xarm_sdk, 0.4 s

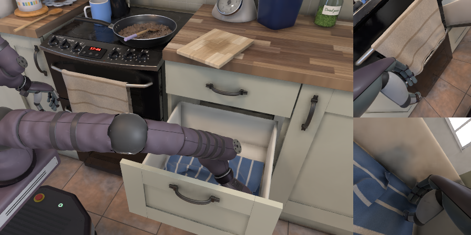R 296 -821 495, -20 -2 -98, -10 -99 4, 28, tips 15 20 140, 21 63 141, 4 64 140, -12 64 136, -28 66 121. L 416 24 645, 0 0 -100, -93 37 0, 25, tips 15 -22 140, 21 -61 141, 4 -62 141, -13 -62 136, -27 -65 120. Camera -300 -817 1391, 72 26 -64, 34 -94 0
right.set_servo_cartesian([296.0, -820.8, 494.9, 177.4, 11.3, -6.0])
right.set_gripper_position(207)
right.move_thumb(15.0, 20.4, 139.6)
right.move_index(21.4, 62.9, 140.8)
right.move_middle(4.1, 63.7, 140.4)
right.move_ring(-12.3, 63.9, 135.8)
right.move_little(-27.8, 66.2, 121.1)
left.set_servo_cartesian([416.3, 24.3, 645.1, 180.0, 0.0, -111.8])
left.set_gripper_position(184)
left.move_thumb(14.7, -21.9, 140.0)
left.move_index(21.1, -61.4, 140.8)
left.move_middle(4.2, -61.9, 140.7)
left.move_ring(-12.7, -62.2, 135.5)
left.move_little(-27.1, -64.9, 120.4)

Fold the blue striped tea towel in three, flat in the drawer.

right.set_servo_cartesian([295.1, -821.7, 485.5, 177.5, 11.1, -6.4])
right.move_thumb(14.6, 20.8, 139.6)
right.move_middle(4.1, 63.4, 140.4)
right.move_ring(-12.4, 63.9, 135.9)
right.move_little(-27.8, 66.3, 121.0)
left.set_gripper_position(187)
left.move_thumb(14.9, -21.6, 140.3)
left.move_index(20.8, -61.6, 141.0)
left.move_middle(4.2, -61.8, 140.7)
left.move_little(-27.5, -64.9, 121.1)
